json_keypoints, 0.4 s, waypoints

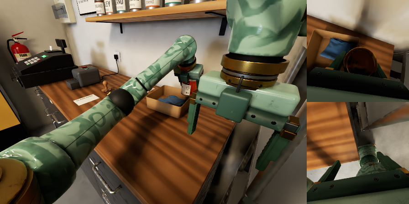R 405 80 1089, 0 0 -100, 0 -100 0, 110. L 734 311 1045, 55 6 -83, 11 -99 0, 69. Camera 193 61 1270, 65 58 -49, 67 -75 0
{"right": {"points": [405.4, 80.2, 1209.2, 405.4, 145.4, 1089.3, 405.1, 15.4, 1089.1]}, "left": {"points": [668.0, 303.4, 1144.8, 738.5, 266.2, 1044.6, 728.8, 355.1, 1044.7]}}

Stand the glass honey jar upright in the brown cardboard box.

{"right": {"points": [404.8, 79.7, 1209.5, 404.8, 145.0, 1089.7, 404.5, 15.0, 1089.4]}, "left": {"points": [694.4, 376.3, 1128.9, 765.1, 343.6, 1029.5, 757.1, 422.3, 1029.3]}}
